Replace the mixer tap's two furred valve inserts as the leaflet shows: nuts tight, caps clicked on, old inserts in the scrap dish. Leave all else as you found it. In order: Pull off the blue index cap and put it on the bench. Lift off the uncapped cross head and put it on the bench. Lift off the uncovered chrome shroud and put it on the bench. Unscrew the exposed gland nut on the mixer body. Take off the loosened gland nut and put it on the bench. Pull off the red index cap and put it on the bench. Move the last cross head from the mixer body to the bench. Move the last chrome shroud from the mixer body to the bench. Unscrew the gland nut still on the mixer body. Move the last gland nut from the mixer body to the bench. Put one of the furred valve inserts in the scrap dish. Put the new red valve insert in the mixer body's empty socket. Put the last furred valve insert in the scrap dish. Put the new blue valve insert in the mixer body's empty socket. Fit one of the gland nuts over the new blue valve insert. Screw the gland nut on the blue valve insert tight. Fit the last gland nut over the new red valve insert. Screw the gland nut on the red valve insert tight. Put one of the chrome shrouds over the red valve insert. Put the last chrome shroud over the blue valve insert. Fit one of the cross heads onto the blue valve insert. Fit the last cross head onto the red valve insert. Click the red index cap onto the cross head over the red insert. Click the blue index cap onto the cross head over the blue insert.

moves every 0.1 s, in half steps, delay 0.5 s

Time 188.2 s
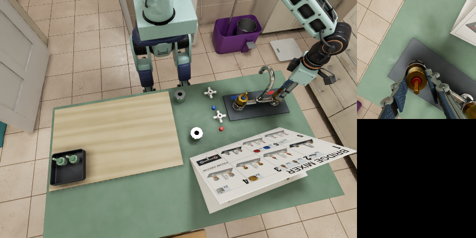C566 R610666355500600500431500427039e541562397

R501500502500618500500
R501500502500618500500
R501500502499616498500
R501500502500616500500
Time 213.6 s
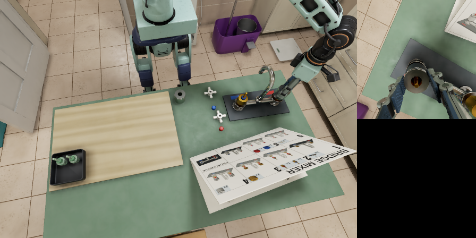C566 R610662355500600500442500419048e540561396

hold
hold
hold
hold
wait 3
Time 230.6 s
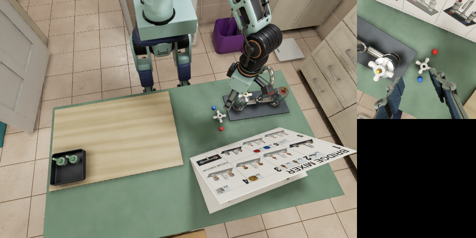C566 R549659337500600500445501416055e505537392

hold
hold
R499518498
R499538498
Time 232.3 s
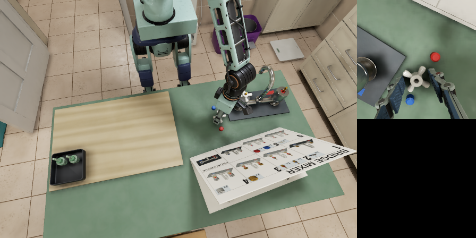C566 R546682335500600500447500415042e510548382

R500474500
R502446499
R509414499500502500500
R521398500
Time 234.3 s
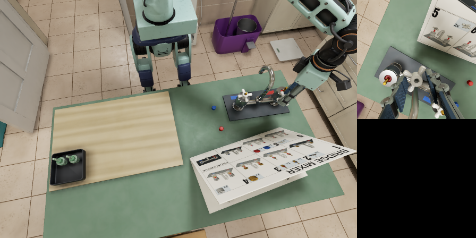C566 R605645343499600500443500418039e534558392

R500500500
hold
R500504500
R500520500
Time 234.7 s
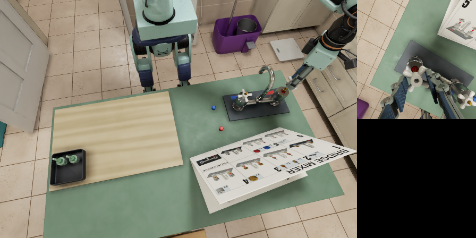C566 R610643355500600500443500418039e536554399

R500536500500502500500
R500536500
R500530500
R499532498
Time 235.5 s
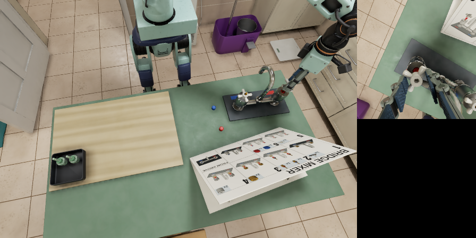C566 R610651355500600500442500418039e537556398

hold
hold
R500502500500500500514
R500502500500500500513
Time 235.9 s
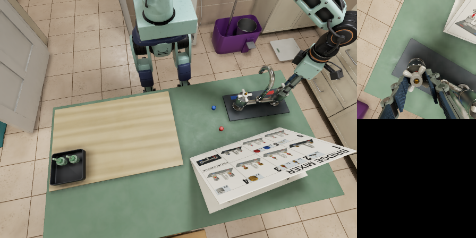C566 R610658355500600500442500418039e538559397

hold
R500500500
hold
hold
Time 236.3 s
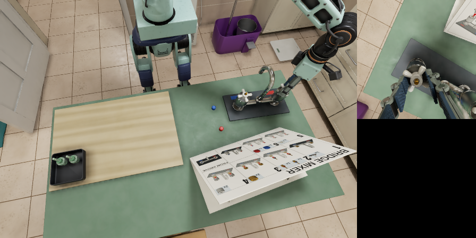C566 R610658355500600500442500418042e538559397

R500474500
R499448498500500500480
R498436492
R494448482
R483478455
R469506428
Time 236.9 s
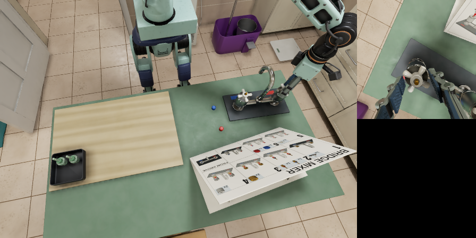C566 R610658355500600500442500418052e538558397

R446524416
R425528419
R404526438
R393526456
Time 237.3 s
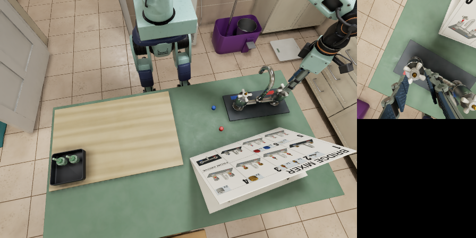C566 R609646352500600500443500418032e536556396

R388528466
R390530470
R392540470
R399552473
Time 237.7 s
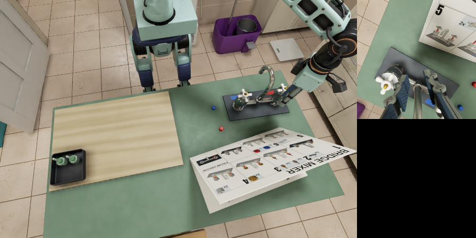C566 R596651335500600500442500418032e529557388

R407566476
R415572478
R432562482500502500500
R452542486
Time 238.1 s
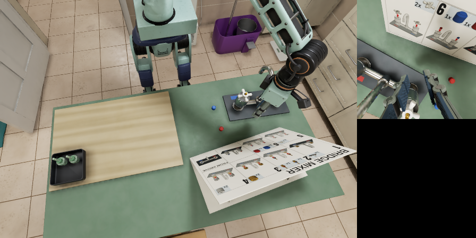C566 R572658327501600500442500418032e516549385

R475520494
hold
R501500502499500503500
hold
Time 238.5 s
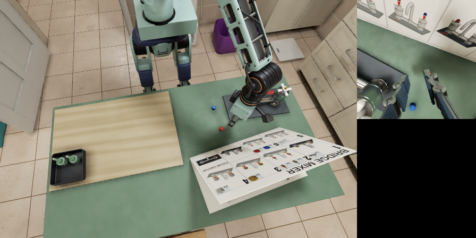C566 R552672322500600500442501418032e509551379

hold
R500516500
R500530500
R500530500
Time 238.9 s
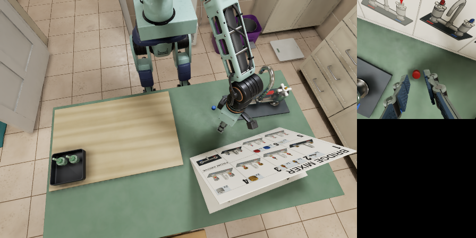C566 R547676321501600500442500419032e508552378

R499520498
R498512501
R500504500
hold
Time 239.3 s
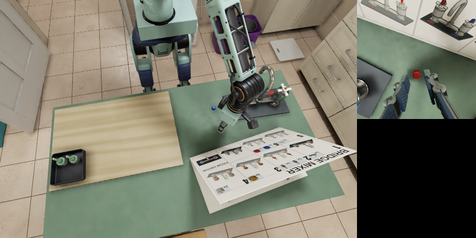C566 R547678321500600500442500419032e509554377

R500498500500500500477
hold
hold
hold
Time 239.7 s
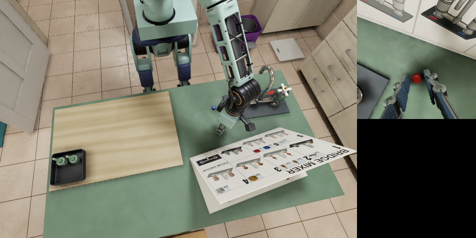C566 R547682321500600500442500419032e510555376

hold
hold
hold
hold
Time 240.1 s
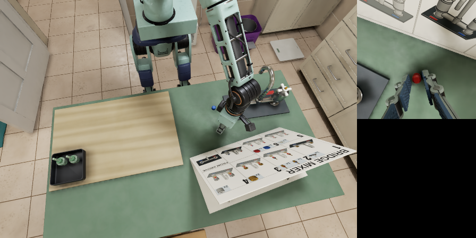C566 R547682321500600500442500419017e510555376

R500472500
R503444501
R519434505
R542442512
R577450520
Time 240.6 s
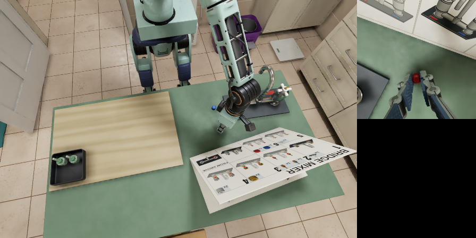C566 R547682321500600500442500419017e510555376

R602454528
R618456531
R619456533
R615456530
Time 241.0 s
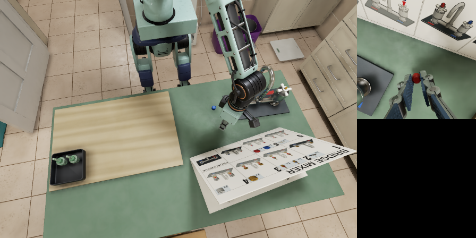C566 R550671322500600500442500419017e509549381

R616456532
R613458538
R603458549
R585456571
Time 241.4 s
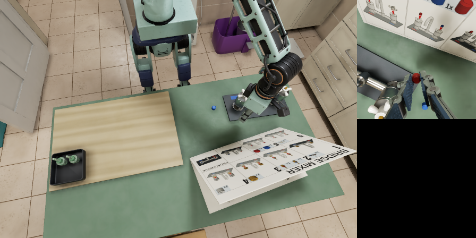C566 R572661328499600500442499419017e520552385

R566456589
R543464581
R524474560
R511488531502500499500
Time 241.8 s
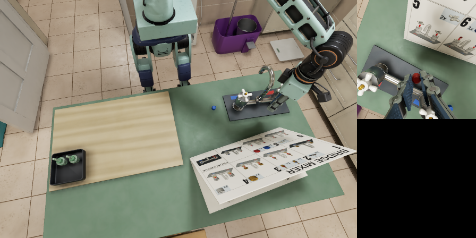C566 R597651336499600500442499419017e532559390

R503496510
hold
hold
R500522500
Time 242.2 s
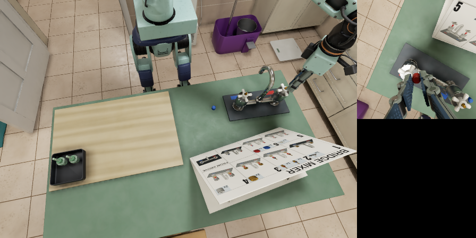C566 R609643353499600499442499419017e536554399

R498544501
R500548500
R499536498
R500526500
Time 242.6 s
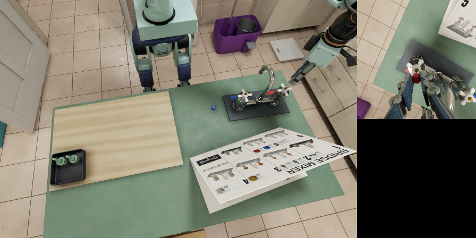C566 R610642355500600500442500419017e536554399

R500522500
R500518500
R500514500
R498512501
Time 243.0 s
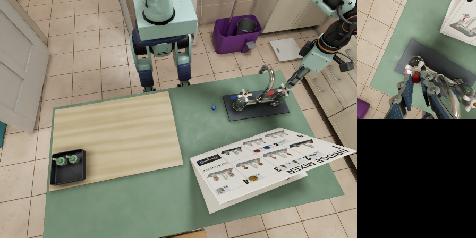C566 R610650355500600500442500419017e537556398

hold
hold
R502502499500500500500
hold
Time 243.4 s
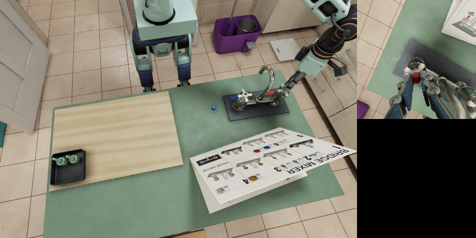C566 R610653355500600500442500419017e538557397

hold
hold
R500500500500500500500
hold
hold
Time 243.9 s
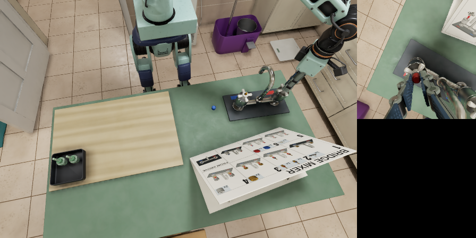C566 R610653355500600500442500419017e538557398

hold
R500500500500500500515
R500500500500500500512
hold
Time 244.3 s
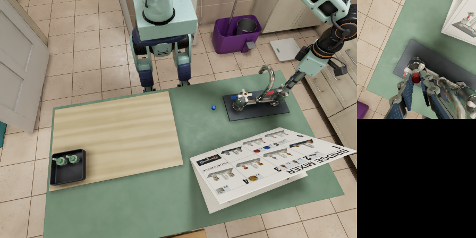C566 R610653355500600499442499419017e538557398

hold
hold
hold
R500480500502500499500
R499458498502500499503
